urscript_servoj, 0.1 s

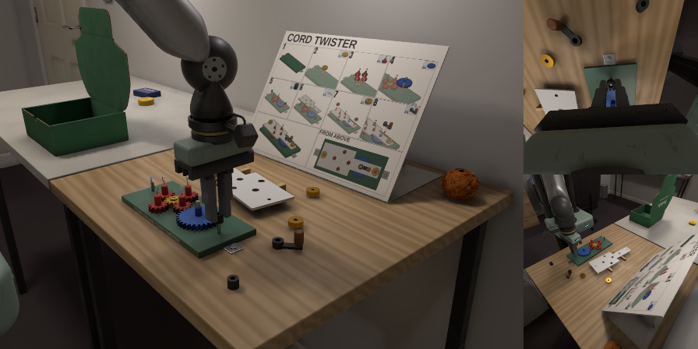R joints 27 19 3 122 -1 39 -114, 416 -173 51, 0 0 -100, -100 0 0, 14. Torso joints 482. Camera 49 -727 383, 59 72 -38, 77 -64 -2
servoj([0.4794, 0.3254, 0.0543, 2.1366, -0.0238, 0.6768, -1.9813])
rq_move(221)
set_torso([0.482])

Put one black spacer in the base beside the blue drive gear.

servoj([0.4793, 0.3295, 0.0541, 2.1379, -0.0240, 0.6715, -1.9811])
rq_move(255)
